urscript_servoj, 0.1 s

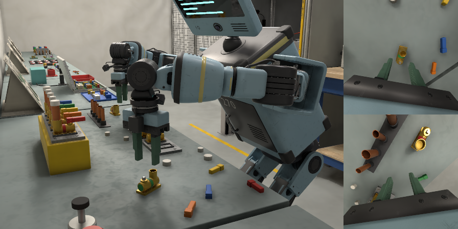R joints 127 64 -81 110 -83 102 -93, 474 -341 95, 1 0 -100, -65 -76 0, 44. L joints 134 45 -96 74 -82 95 -121, 607 344 88, -1 0 -100, -50 87 0, 44. Torso joints 332. Base. Camera 877 1118 408, -39 -89 -25, -91 40 -1
servoj([2.2252, 1.1234, -1.4139, 1.9252, -1.4523, 1.7785, -1.6153]) # right
rq_move(152) # right
servoj([2.3475, 0.7886, -1.6798, 1.2998, -1.4343, 1.6602, -2.1110]) # left
rq_move(152) # left
set_torso([0.332])
set_base([0.000, 0.000, 0.0000])

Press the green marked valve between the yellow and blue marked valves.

servoj([2.2473, 1.1803, -1.4459, 1.8789, -1.4618, 1.7747, -1.5631]) # right
rq_move(143) # right
servoj([2.3464, 0.7888, -1.6803, 1.3002, -1.4347, 1.6593, -2.1108]) # left
